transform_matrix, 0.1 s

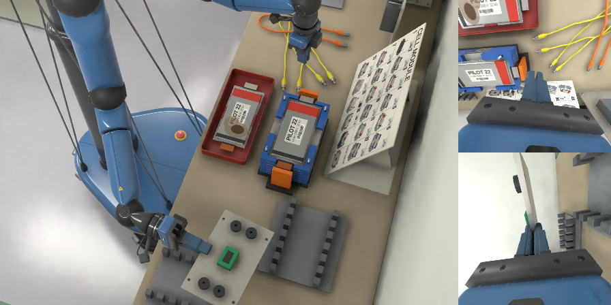R 452 -518 152, 99 -16 1, 1 0 -100, 8. L 537 100 195, 5 -2 -100, 27 96 0, 4. Base. Camera 704 -1035 1677, -16 46 -87, 95 31 -2
right matrix: -0.163 0.013 0.986 0.452 -0.987 0.000 -0.163 -0.518 -0.002 -1.000 0.013 0.152; gripper: 0.008
left matrix: -0.960 0.275 0.055 0.537 0.274 0.962 -0.015 0.100 -0.057 0.000 -0.998 0.195; gripper: 0.004
base: 0.000 0.000 0.000

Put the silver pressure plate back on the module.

right matrix: -0.120 0.033 0.992 0.487 -0.993 -0.003 -0.120 -0.479 -0.001 -0.999 0.033 0.154; gripper: 0.000
left matrix: -0.960 0.275 0.055 0.536 0.274 0.962 -0.017 0.101 -0.058 -0.001 -0.998 0.195; gripper: 0.007
